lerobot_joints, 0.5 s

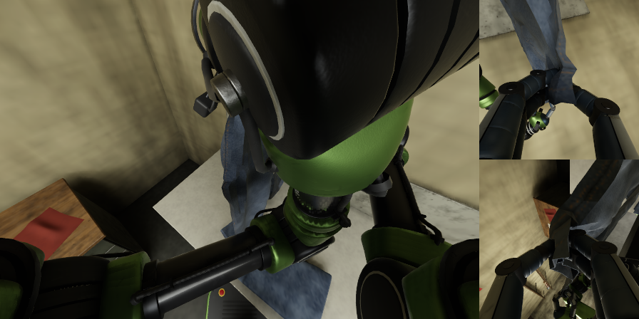R joints 21 82 71 -91 98 -9, 650 -225 896, 1 72 -69, -46 -61 -64, 0, tips 0 -7 145, 12 5 148, -12 5 147. L joints -68 72 131 -92 -98 -156, 400 -30 897, 81 -19 -55, 47 77 43, 0, tips 0 5 145, 12 -7 147, -12 -7 148. Torso joints 819. Base. Head 0 49. Camera 110 -8 1002, 66 0 -75, 0 -100 0
{"right_j1.pos": 20.5, "right_j2.pos": 81.5, "right_j3.pos": 70.5, "right_j4.pos": -90.8, "right_j5.pos": 97.6, "right_j6.pos": -8.9, "right_grip.pos": 0, "right_thumb_x.pos": 0.0, "right_thumb_y.pos": -7.3, "right_thumb_z.pos": 144.9, "right_index_x.pos": 11.5, "right_index_y.pos": 5.0, "right_index_z.pos": 147.8, "right_middle_x.pos": -11.5, "right_middle_y.pos": 4.8, "right_middle_z.pos": 146.6, "left_j1.pos": -68.0, "left_j2.pos": 71.5, "left_j3.pos": 130.6, "left_j4.pos": -91.8, "left_j5.pos": -98.2, "left_j6.pos": -156.1, "left_grip.pos": 0, "left_thumb_x.pos": 0.0, "left_thumb_y.pos": 4.6, "left_thumb_z.pos": 145.1, "left_index_x.pos": 11.5, "left_index_y.pos": -6.8, "left_index_z.pos": 147.5, "left_middle_x.pos": -11.5, "left_middle_y.pos": -6.9, "left_middle_z.pos": 147.7, "t1.pos": 819.1, "forward.pos": 0.0, "left.pos": 0.0, "turn_left.pos": 0.0, "pan.pos": 0.1, "tilt.pos": 48.8}

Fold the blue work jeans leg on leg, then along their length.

{"right_j1.pos": 21.1, "right_j2.pos": 81.5, "right_j3.pos": 70.9, "right_j4.pos": -90.2, "right_j5.pos": 97.7, "right_j6.pos": -8.7, "right_grip.pos": 0, "right_thumb_x.pos": 0.0, "right_thumb_y.pos": 18.4, "right_thumb_z.pos": 129.6, "right_index_x.pos": 11.5, "right_index_y.pos": -18.0, "right_index_z.pos": 135.0, "right_middle_x.pos": -11.5, "right_middle_y.pos": -14.7, "right_middle_z.pos": 135.7, "left_j1.pos": -69.0, "left_j2.pos": 71.5, "left_j3.pos": 130.2, "left_j4.pos": -92.6, "left_j5.pos": -97.7, "left_j6.pos": -155.8, "left_grip.pos": 0, "left_thumb_x.pos": 0.0, "left_thumb_y.pos": -21.2, "left_thumb_z.pos": 129.3, "left_index_x.pos": 11.5, "left_index_y.pos": 16.3, "left_index_z.pos": 135.5, "left_middle_x.pos": -11.5, "left_middle_y.pos": 15.7, "left_middle_z.pos": 135.6, "t1.pos": 819.2, "forward.pos": 0.4, "left.pos": 0.6, "turn_left.pos": 0.0, "pan.pos": 0.1, "tilt.pos": 48.7}
